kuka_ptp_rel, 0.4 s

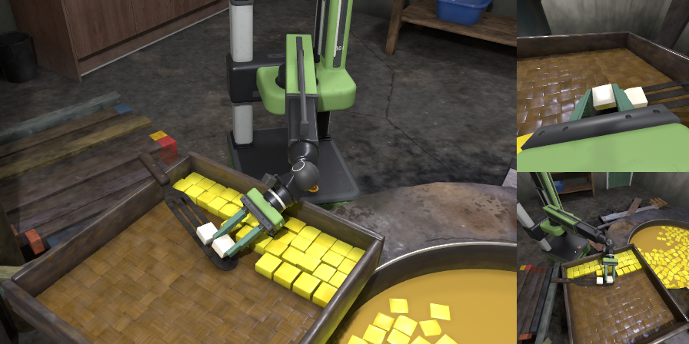R joints 12 199 -60 -58 -122, 847 -366 132, 37 -83 -42, -84 -49 24, 43. Torso joints 281. Camera 1695 -436 1000, -78 14 -61, 17 99 1

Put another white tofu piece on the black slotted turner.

PTP_REL {A1 0.71, A2 9.0, A3 5.02, A4 -2.37, A5 -3.15}
GRIP(41.0)
